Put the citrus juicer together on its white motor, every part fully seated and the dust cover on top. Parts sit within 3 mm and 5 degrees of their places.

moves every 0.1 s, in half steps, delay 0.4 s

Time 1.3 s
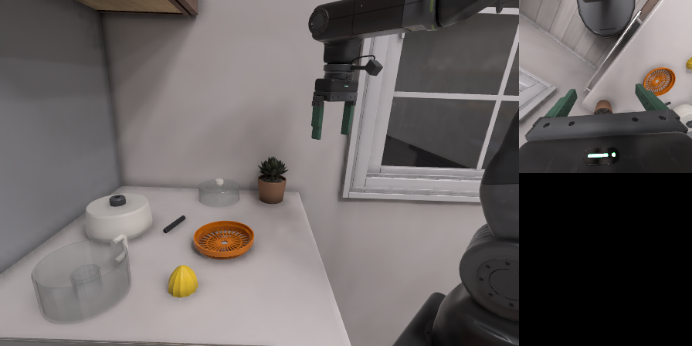C518 R547531415500600500425500434110e598456340

hold
R501494498
R501482498e500482500
R500466500e500464500
R500454500e500456500
R500446500e501458498
R501450498e501460498
R501460498e500460500
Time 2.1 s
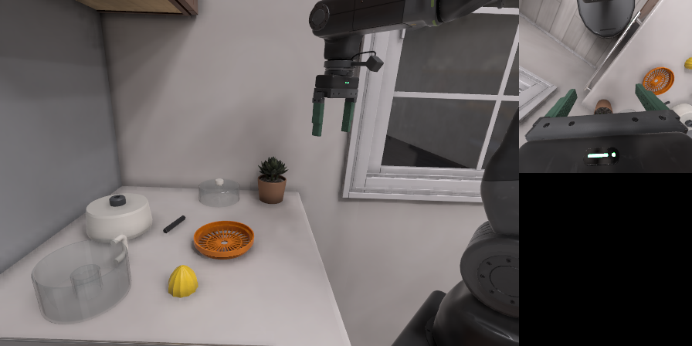C518 R547528415500600500425500434110e598454340

R500464500e500460500
R500468500e499460502
R500480500e499468502
hold
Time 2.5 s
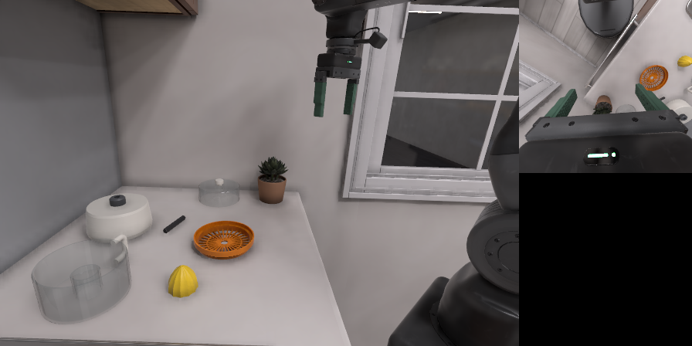C518 R547517415500600500425500434110e598445340

R501500498
hold
hold
R496500499500502500495
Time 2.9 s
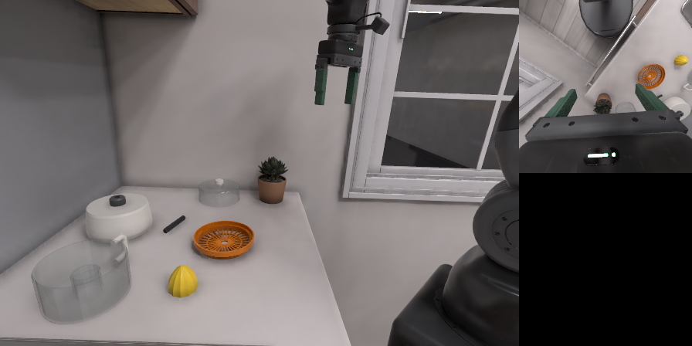C518 R547511416500600500425500434110e598437340

R476514500497508501500
R453530501493514503487
R432546504491520503500
R419554505488526504487
R413556503486528503500
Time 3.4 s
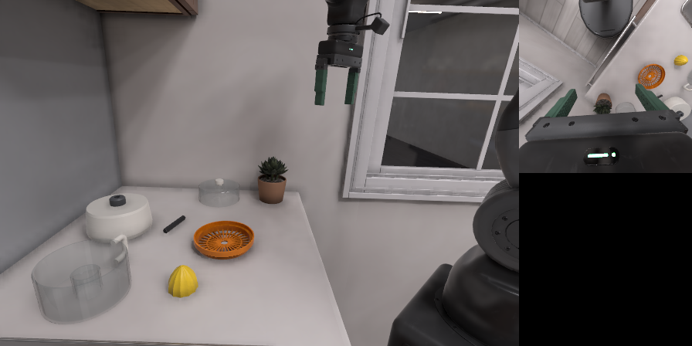C518 R547512415500600500424500435110e597437340

R412556505486528503492
R410556504489528502500
R411556502489528502492
R411560502486528503500
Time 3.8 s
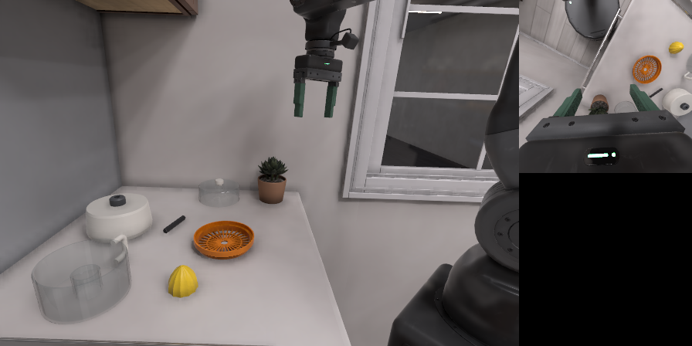C518 R533521416498600493416495447090e588438349

R412562505484528501492
R412560505486528500500
R413558503487528498492
R414556501487526498500
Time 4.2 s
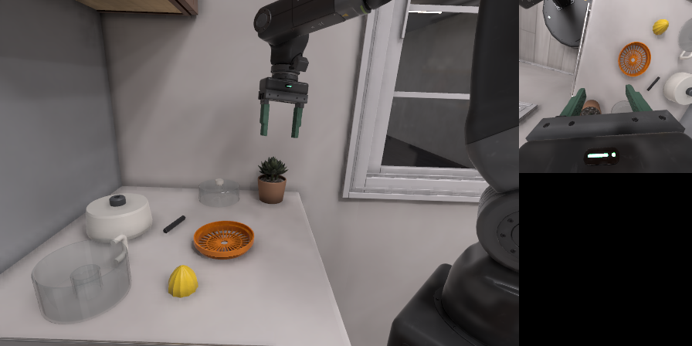C518 R513534417495599484406490467074e572443360

R414556501486526500492
R414556504484528499500
R415558507485528497492
R414558509485526497500
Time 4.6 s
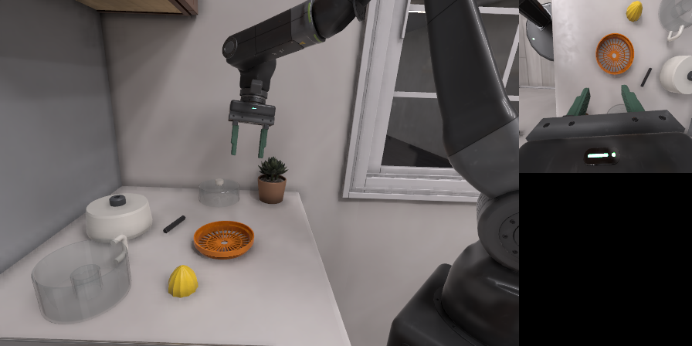C518 R493547418492596475401489489058e556452370

R413556506485524497493
R417556504486524495500
R424554501486524495497
R442546499488518496500
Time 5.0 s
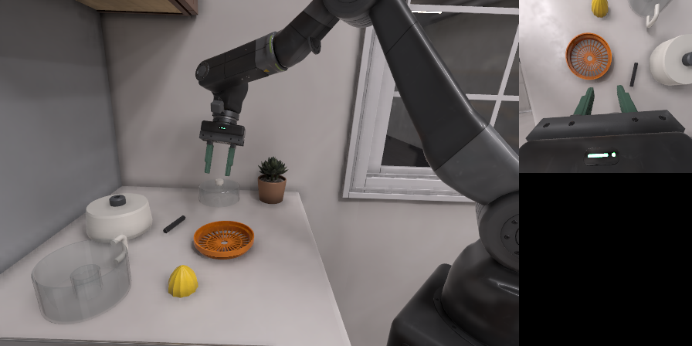C518 R474560419489593466401492510042e540465379

R464532499493512500500
R484514501497506501500
R497502501
hold
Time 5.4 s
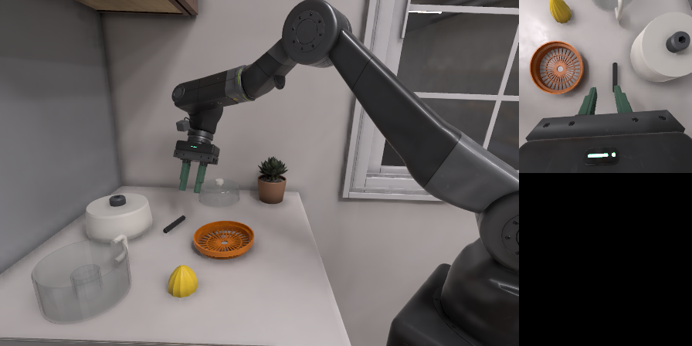C518 R455573420486590458404498528032e527482386

hold
hold
hold
hold
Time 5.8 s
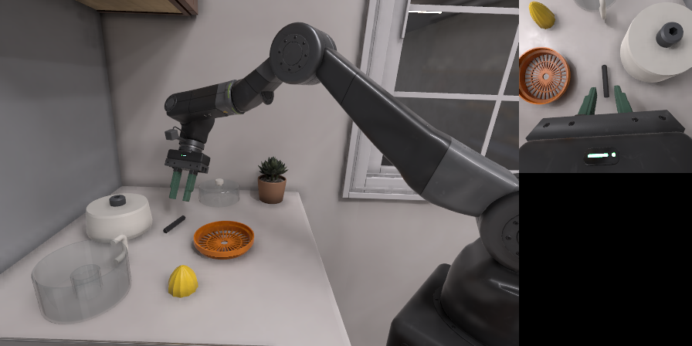C518 R450578420484588456406500534032e523488388

hold
hold
R504496498
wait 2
R503498499
hold
R503502499
R503518499
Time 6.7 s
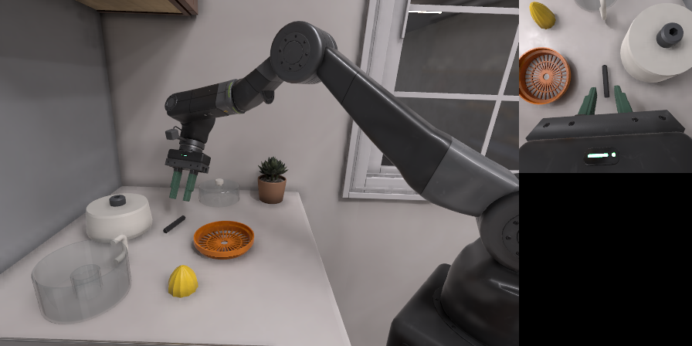C518 R450578420484588456406500534032e523488387

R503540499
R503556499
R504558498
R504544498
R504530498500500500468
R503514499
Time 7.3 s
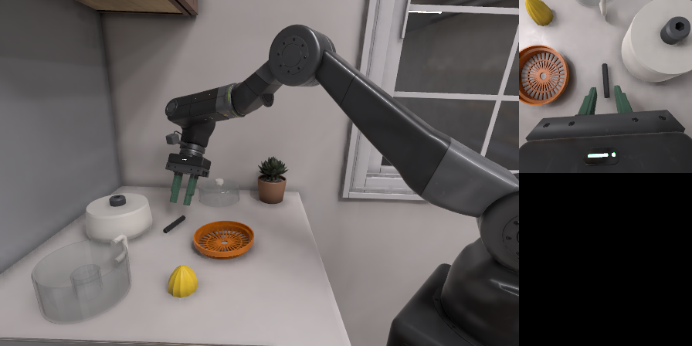C518 R450582420484588456406500534032e522490388

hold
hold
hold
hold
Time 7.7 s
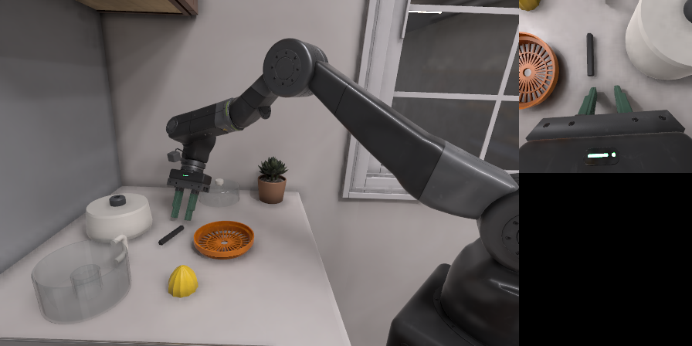C518 R451592420484588456406500534032e520495390

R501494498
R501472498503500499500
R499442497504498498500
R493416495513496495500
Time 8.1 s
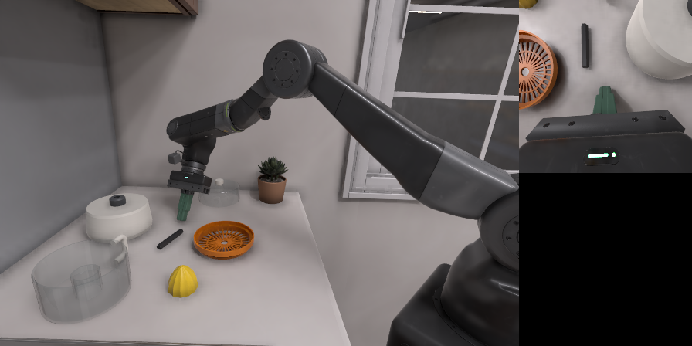C518 R451593420484588456406500534000e520495390

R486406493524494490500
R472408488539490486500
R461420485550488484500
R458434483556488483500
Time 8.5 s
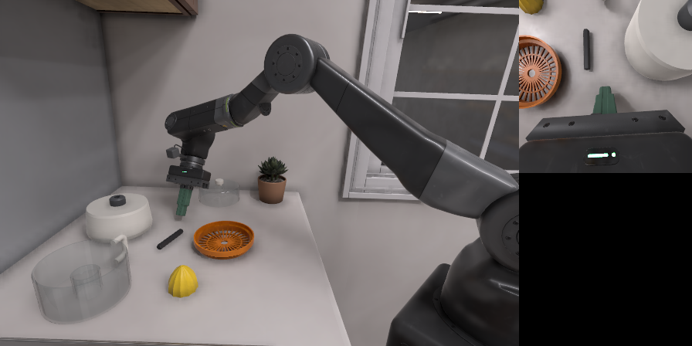C518 R450587419485589457406500533000e521492388

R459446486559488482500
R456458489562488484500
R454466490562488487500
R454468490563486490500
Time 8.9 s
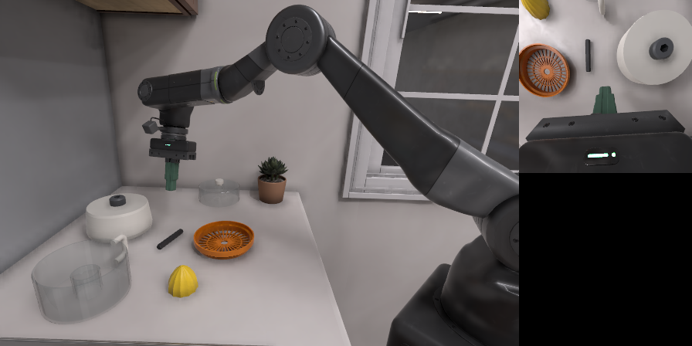C518 R444568417496598482404501527000e519484376

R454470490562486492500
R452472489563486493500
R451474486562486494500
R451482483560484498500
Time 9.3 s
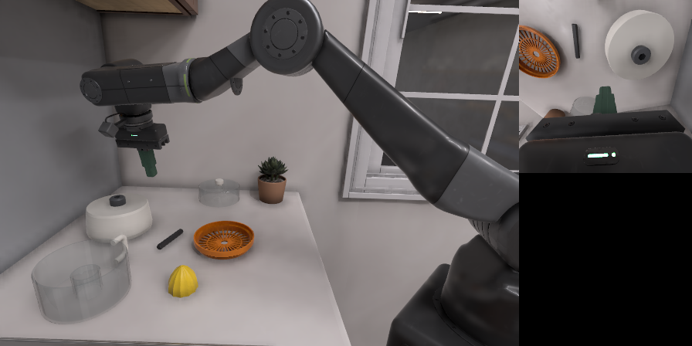C518 R434558415508596527402503519000e513486361

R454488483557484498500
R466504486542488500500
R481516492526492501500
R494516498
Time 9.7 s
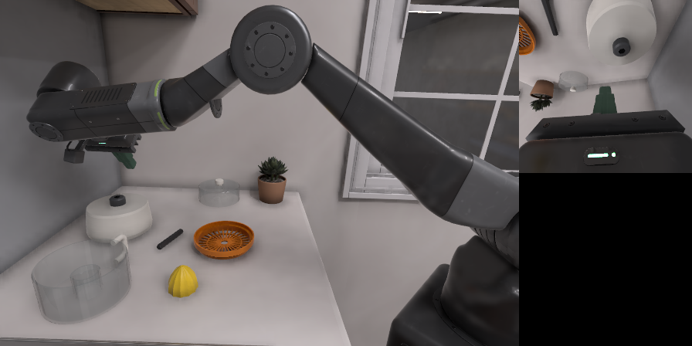C518 R423551412508573567401501510000e506493349

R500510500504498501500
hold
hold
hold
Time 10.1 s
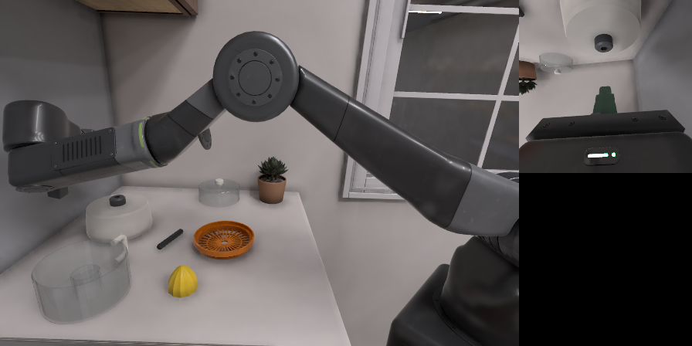C518 R415552409501549587400500502000e502500344

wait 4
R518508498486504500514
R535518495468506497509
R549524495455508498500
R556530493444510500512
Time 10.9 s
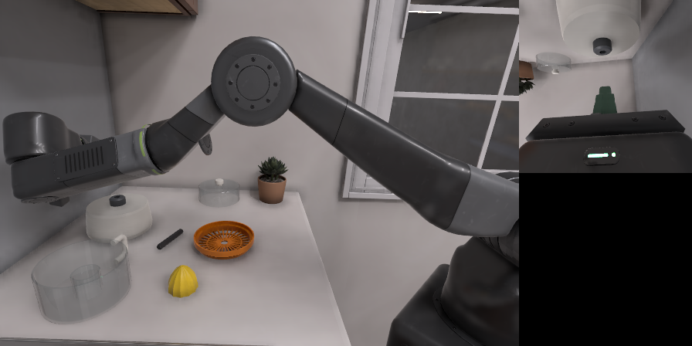C518 R415553409501547588400500501000e501501344

R557530491440512502500
R556528490439512504503
R557530488439512507500
R555528487438512508505
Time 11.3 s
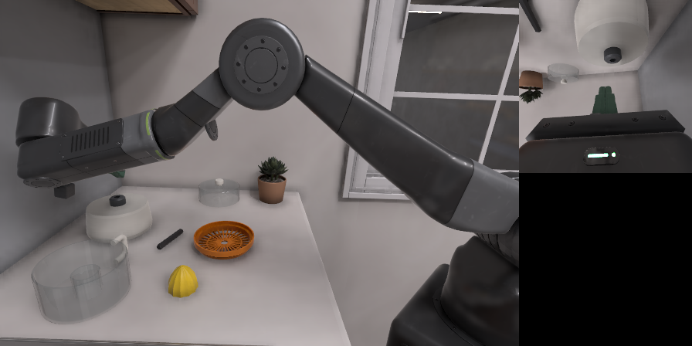C518 R421557408504564577400502504010e505495346

R553528486439514511500
R551528486440514512504
R551526486441516515500
R552524488441518515504
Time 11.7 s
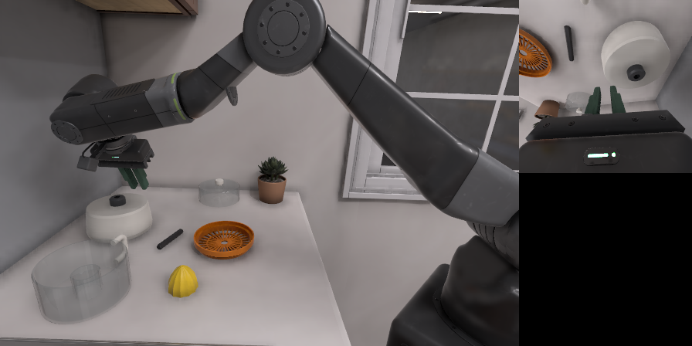C518 R433564406507591540401502512017e512484353

R550522491443518516500
R543522493450520516500
R533522494462518513500
R522520496474512509500
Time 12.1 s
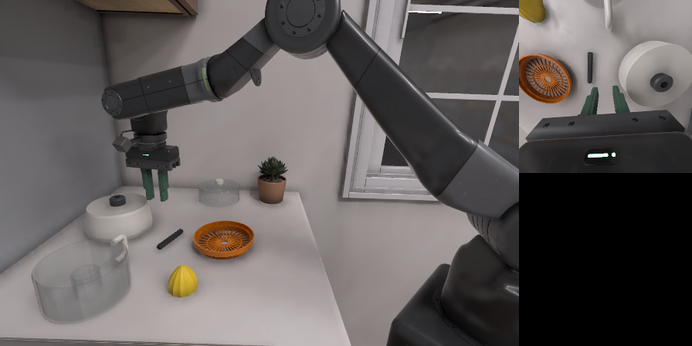C518 R443571403499600496403500522026e520478363

R513512499485506504500
R506502499494502501505
hold
R503498499
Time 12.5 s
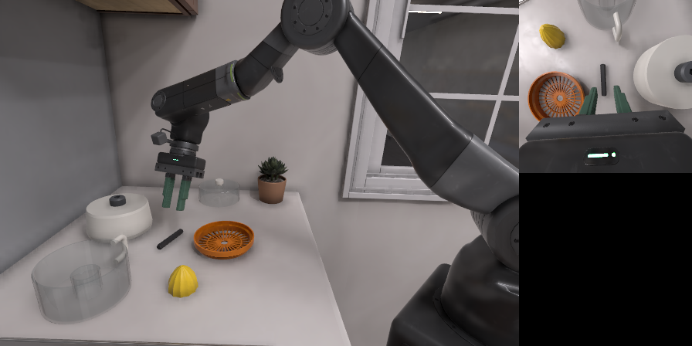C518 R452576401485591462407500536030e526476374

hold
R503498499500500500505
R503498499500500500497
hold
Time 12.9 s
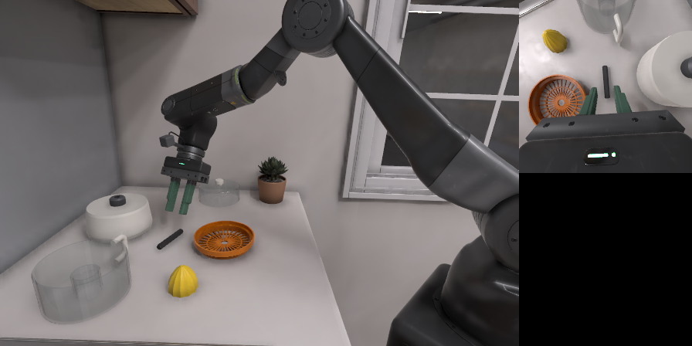C518 R453578401482588457408500538030e526476377

hold
hold
hold
R502520501
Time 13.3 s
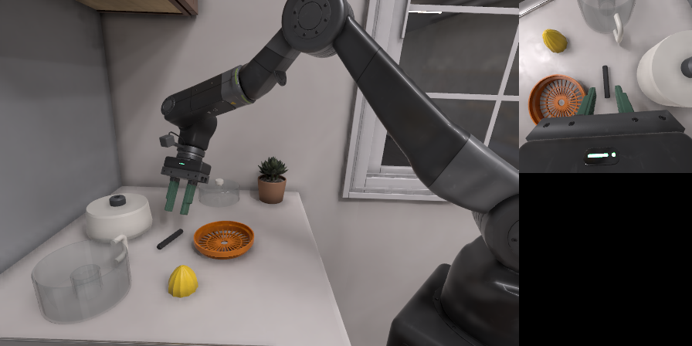C518 R453578401483588457408500538035e526476377

R502542501
R502556501500498500500
R503556499
R504544498
R504528501502500501468
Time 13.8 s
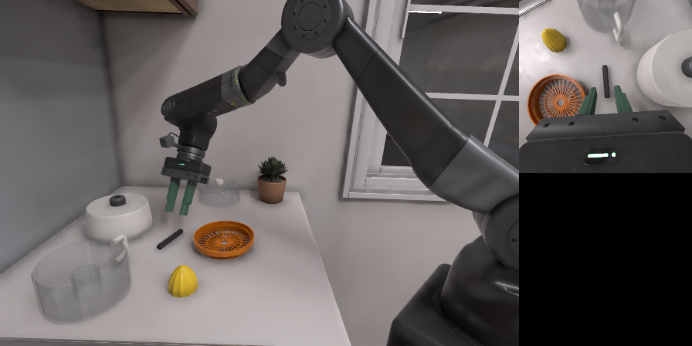C518 R453580401483588457408500538032e526477377

R504512501
hold
hold
hold
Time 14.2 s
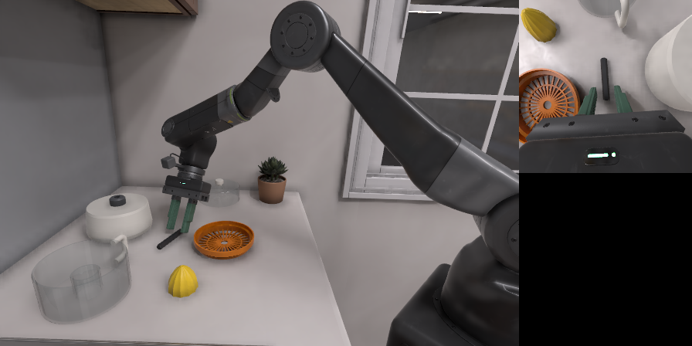C518 R453591401483588456407501537032e522483379

R500498500499502502500
R500494500
R500472500500500500500
R500444500506498499500
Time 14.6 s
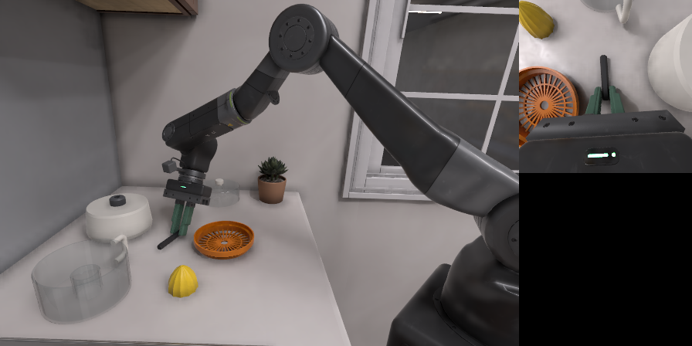C518 R454593401483589457407500537013e522484379

R494420501515494496500
R485408504525488493500
R471410507538484487500
R463420508549482485500
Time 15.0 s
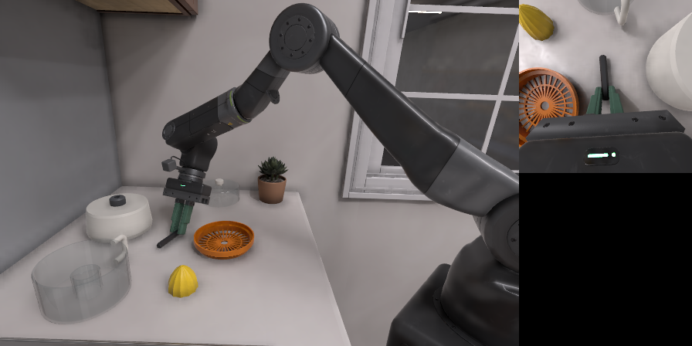C518 R453591401482588457407500538013e522483379

R455436508557482484500
R453448511559482485500
R452458513561484486500
R452462513561486489500
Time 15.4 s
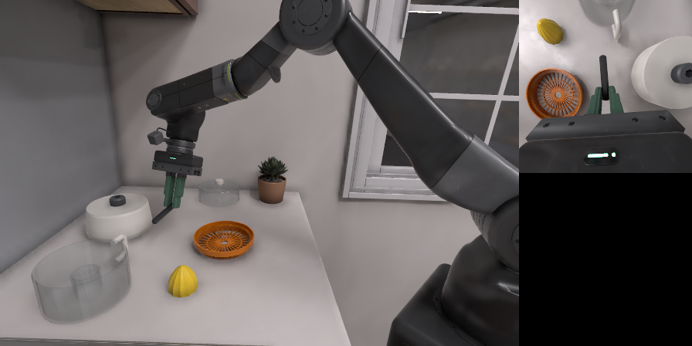C518 R449573403491596473405499530013e524475371

R450466512563486490500
R448470512562488492500
R446472511563488493500
R447474510564488495500
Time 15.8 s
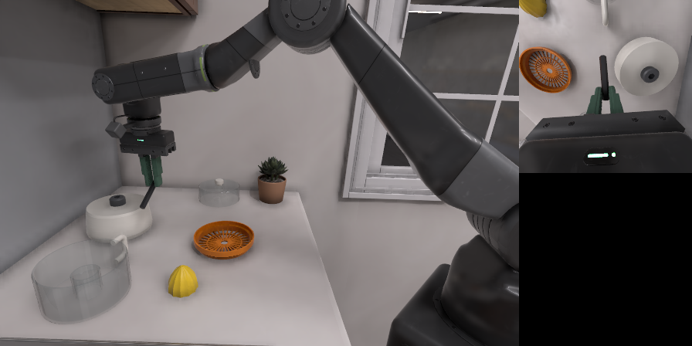C518 R439560405503599515402500517013e518477359

R447480507563490497500
R448490508559490499500
R462504505543492501500
R479514502526494501500
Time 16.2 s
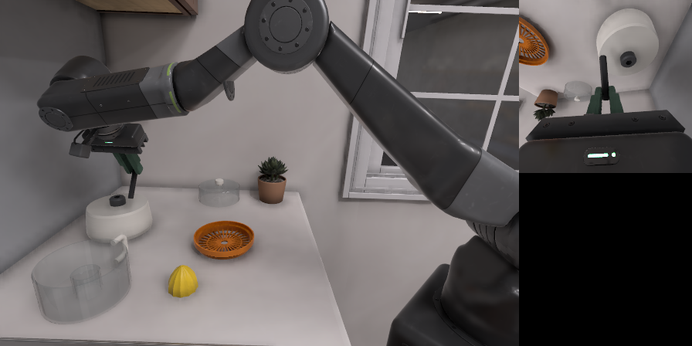C518 R427553408506581558400502509013e510486349

R492514502512496501500
R499510502504498501500
hold
hold
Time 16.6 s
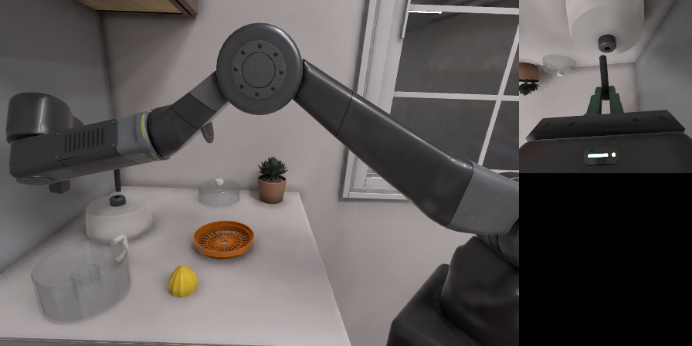C518 R416551409502552585400500502013e503499344

hold
hold
hold
hold
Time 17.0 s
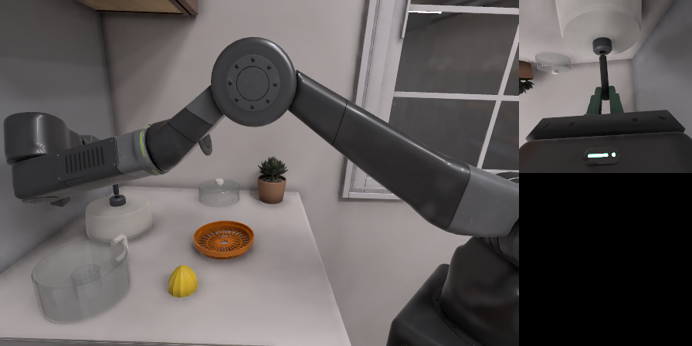C518 R415553409501547588400500501013e501501344

hold
R503500499502500501500
R503502499503500499500
R501504498
R503504499
R503506499
R504506501
R504508501
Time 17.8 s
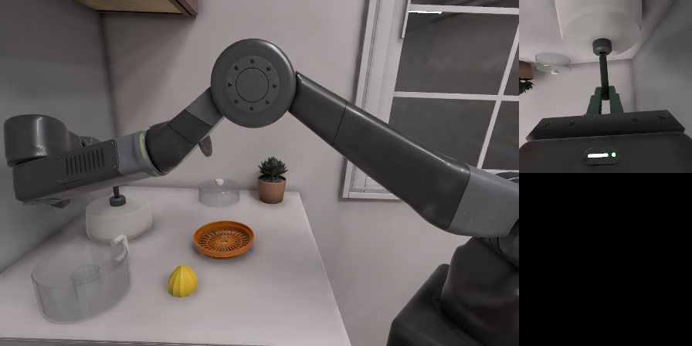C518 R415554409501546589400500501013e501502344

R504508501
R503510499
R504508498
R504508498
